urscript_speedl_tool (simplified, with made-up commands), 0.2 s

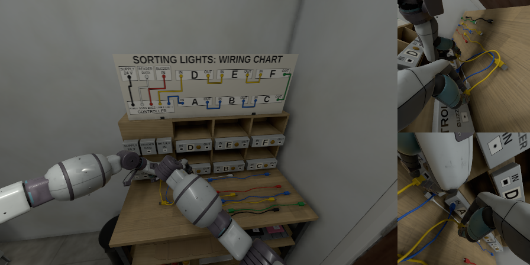R -50 613 595, 44 89 10, -1 -11 99, 2, tips 22 42 153, 24 72 155, 9 56 78. L -218 632 612, -5 90 43, -99 1 -14, 1, tips 23 -43 153, 24 -74 156, 9 -56 78. Base. Head 0 29. Camera 695, 0 48 88, 100 0 0

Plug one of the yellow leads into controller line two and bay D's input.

right: speedl(in_tool([0.015, -0.004, 0.000, 0.00, 0.00, 0.00]), a=5)
right: rq_move(255)
right: set_thumb([0.000, 0.000, 0.000])
right: set_index([0.000, 0.000, 0.000])
right: set_middle([0.000, 0.000, 0.000])
left: speedl(in_tool([-0.007, 0.000, 0.018, 0.00, 0.00, 0.00]), a=5)
left: rq_move(255)
left: set_thumb([0.000, 0.005, 0.003])
left: set_index([-0.004, -0.008, 0.003])
left: set_middle([0.000, 0.000, 0.000])
set_base([0.000, 0.000, 0.00])
set_head([0.00, 0.00])
